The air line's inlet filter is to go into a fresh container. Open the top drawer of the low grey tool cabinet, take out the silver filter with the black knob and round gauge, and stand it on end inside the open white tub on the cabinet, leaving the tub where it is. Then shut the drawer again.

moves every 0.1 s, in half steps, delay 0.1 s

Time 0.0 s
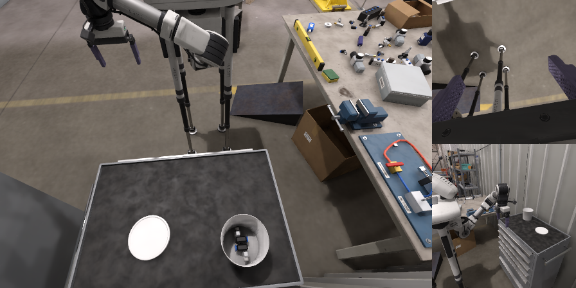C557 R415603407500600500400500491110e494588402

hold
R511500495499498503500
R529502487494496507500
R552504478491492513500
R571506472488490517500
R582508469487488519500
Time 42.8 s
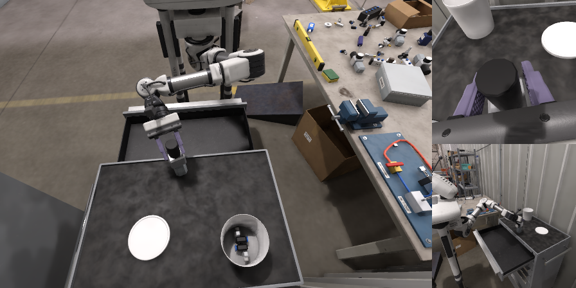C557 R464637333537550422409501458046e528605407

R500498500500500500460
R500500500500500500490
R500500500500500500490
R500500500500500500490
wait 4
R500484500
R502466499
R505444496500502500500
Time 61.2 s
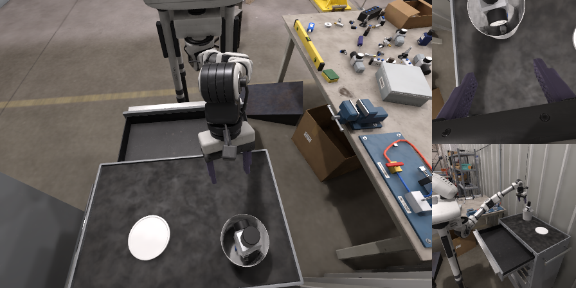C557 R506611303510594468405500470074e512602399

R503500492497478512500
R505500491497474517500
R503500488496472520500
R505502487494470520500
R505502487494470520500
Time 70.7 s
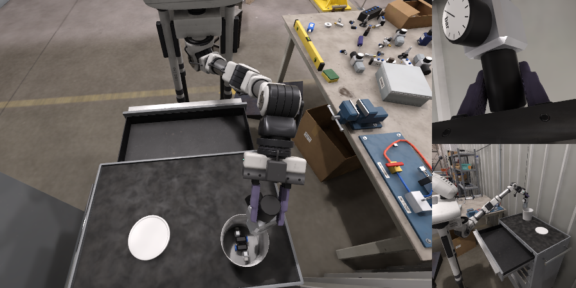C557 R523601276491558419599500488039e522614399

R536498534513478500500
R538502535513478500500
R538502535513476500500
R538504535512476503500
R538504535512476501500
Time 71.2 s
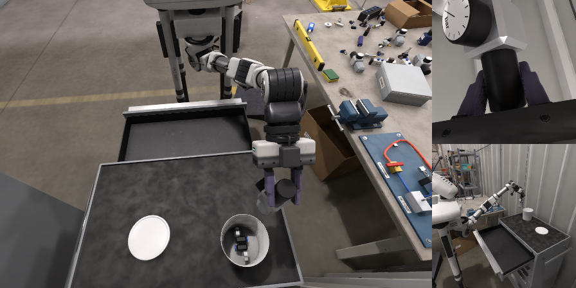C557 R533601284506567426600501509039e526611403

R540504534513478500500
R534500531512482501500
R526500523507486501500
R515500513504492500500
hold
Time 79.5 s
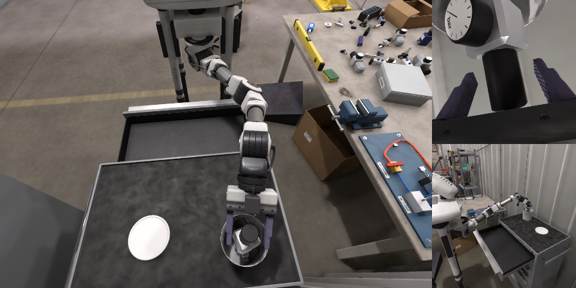C557 R515627268492556418599499489074e527632398

R488462578e557510542
R477462594503500501500e555508543
R468470598510500502500
R458480599513498500500
R451486600515498500500
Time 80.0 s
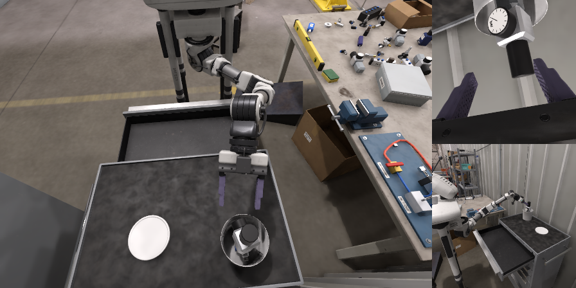C557 R510619290492559420600500490074e540634407

R447492599518498501500
R444496598518498501500
R442502598516498501460
R438504595515498500460
R437508593515498500460e502490504
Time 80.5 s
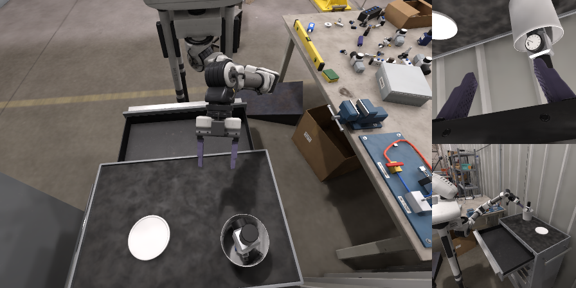C557 R496618316494569428600501493074e546630414

R436512591515498500460
R435516587516498501460
R434516586514498502472
R429516586513498500500e497458508
R429518586515498500500e498432519
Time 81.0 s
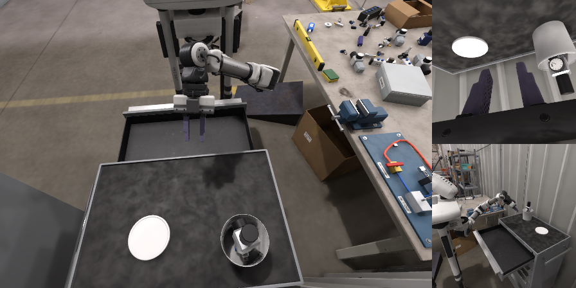C557 R479621339495577436600502495025e546627415

R429518586515498500500e493430519
R434520586516498501500e486452504
R436522587514498502500
R436520585513498500500
R434520586515498500500
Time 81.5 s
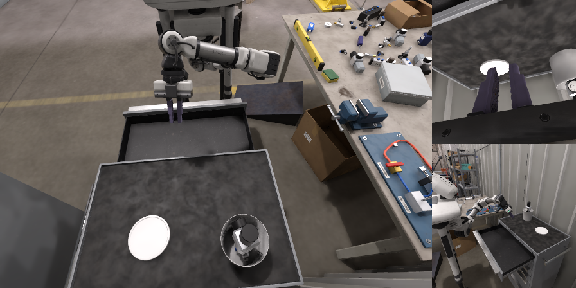C557 R462626361497584446600502498015e544613418

R432520586515498500500
R433522588516498501500
R434524590516498501500
R434526590515498500500e449474471
R434528590515498500500
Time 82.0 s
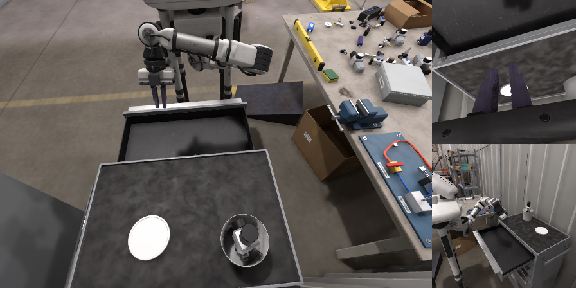C557 R445632384498590457600502500015e534605412

R435530589516498501500e437484463
R436530587516498501500e433486460
R436534587518498501500e429482467
R438536586518496501500e427476474
R441538587518496501500e420496464
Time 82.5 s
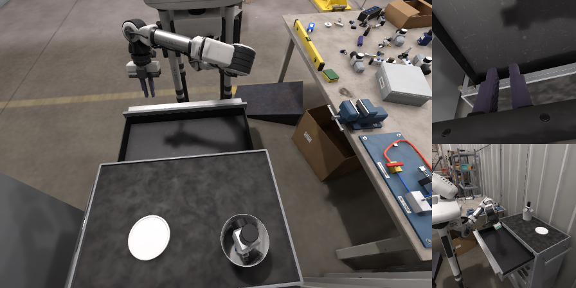C557 R428640407499595470600502503015e517599403

R444540588521498502500e414516456
R444546588522498501500e413522459
R445552587522496501500e412522466
R449558585524496500500e409546461
R454566581527496501500e414566458
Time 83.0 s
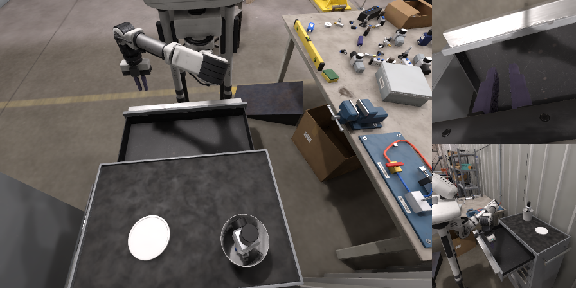C557 R413652430500599487600501507015e494601394

R460578571522496501500e427558470
R469588556512498501500e440538484
R478596539e453532489
R487602519
R495594504
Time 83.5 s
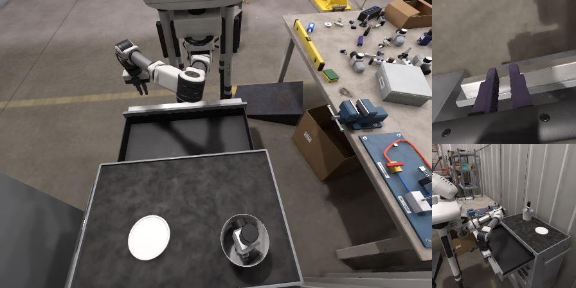C557 R405675445500600500600500509015e475613387

R501574497
R501546497
hold
R500504500
hold
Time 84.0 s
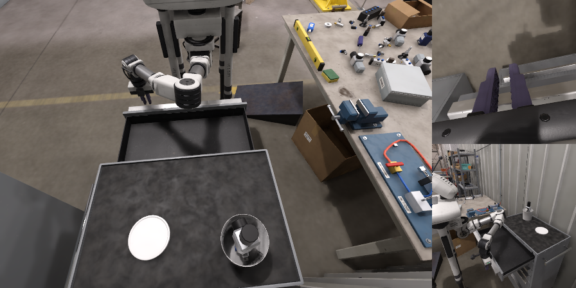C557 R404688445499600500600501509015e472619386

hold
R501502488
R503504479
R504504476
R503502479
R502500481
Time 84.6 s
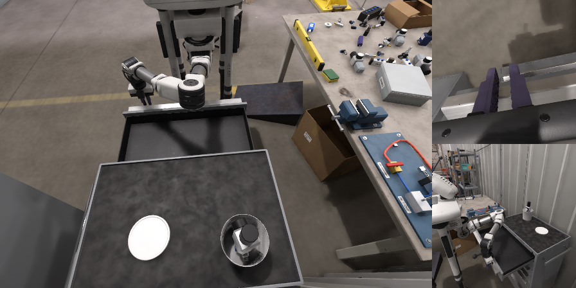C557 R405689441499600500600501509015e475620385

R501500482
R501500482
R501500482
R502500475
R503500468e522510499
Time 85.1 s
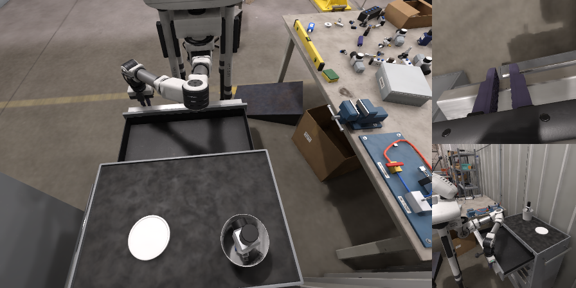C557 R405689437499600500600501509015e479620385

R504502461
R505502454
R506502446
R505502440
R505502434
